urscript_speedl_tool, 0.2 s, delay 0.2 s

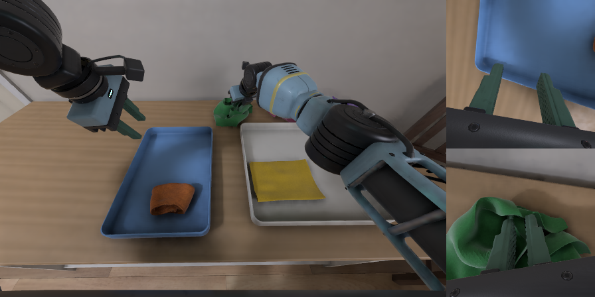R 57 360 591, -25 79 56, 91 0 41, 13. L -207 231 277, 10 94 34, 1 34 -94, 40. Base. Head 0 49. Camera 1152, 0 75 66, 100 0 0

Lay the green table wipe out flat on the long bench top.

speedl(in_tool([0.000, 0.000, 0.000, 0.00, 0.00, 0.00]), a=5) # right
rq_move(236) # right
speedl(in_tool([0.000, 0.000, 0.000, 0.00, 0.00, 0.00]), a=5) # left
rq_move(162) # left
set_base([0.000, 0.000, 0.00])
set_head([0.00, 0.00])
